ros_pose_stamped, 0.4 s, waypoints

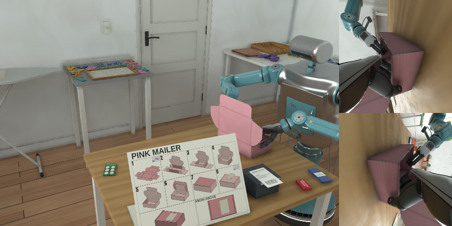R 621 -111 58, 73 3 -68, -10 99 -6, 14, tips 15 32 124, 20 61 124, 4 60 125. L 591 108 57, 73 8 -68, -11 99 0, 14, tips 10 -31 123, 21 -59 124, 4 -60 125. Base. Camera 1643 997 801, -47 -78 -41, -86 51 1
right_pose: {position: {x: 0.6212, y: -0.1114, z: 0.0577}, orientation: {x: -0.058, y: 0.915, z: -0.007, w: 0.400}}
right_gripper: {position: 0.0143}
right_thumb: {thumb_x: 0.0146, thumb_y: 0.0316, thumb_z: 0.1236}
right_index: {index_x: 0.0202, index_y: 0.0613, index_z: 0.1245}
right_middle: {middle_x: 0.0038, middle_y: 0.0603, middle_z: 0.1253}
left_pose: {position: {x: 0.5910, y: 0.1085, z: 0.0572}, orientation: {x: -0.052, y: 0.915, z: 0.024, w: 0.399}}
left_gripper: {position: 0.0141}
left_thumb: {thumb_x: 0.0102, thumb_y: -0.0305, thumb_z: 0.1235}
left_index: {index_x: 0.0210, index_y: -0.0593, index_z: 0.1244}
left_middle: {middle_x: 0.0036, middle_y: -0.0600, middle_z: 0.1249}
base: {forward: 0.0000, left: 0.0000, turn_left: 0.000}

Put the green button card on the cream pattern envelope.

right_pose: {position: {x: 0.5940, y: -0.1258, z: 0.1185}, orientation: {x: -0.008, y: 0.942, z: 0.028, w: 0.334}}
right_gripper: {position: 0.0257}
right_thumb: {thumb_x: 0.0146, thumb_y: 0.0255, thumb_z: 0.1238}
right_index: {index_x: 0.0212, index_y: 0.0663, index_z: 0.1255}
right_middle: {middle_x: 0.0040, middle_y: 0.0673, middle_z: 0.1253}
left_pose: {position: {x: 0.5639, y: 0.1182, z: 0.1187}, orientation: {x: -0.093, y: 0.938, z: 0.007, w: 0.334}}
left_gripper: {position: 0.0256}
left_thumb: {thumb_x: 0.0142, thumb_y: -0.0265, thumb_z: 0.1245}
left_index: {index_x: 0.0210, index_y: -0.0673, index_z: 0.1254}
left_middle: {middle_x: 0.0036, middle_y: -0.0668, middle_z: 0.1249}
base: {forward: 0.0000, left: 0.0001, turn_left: 0.000}
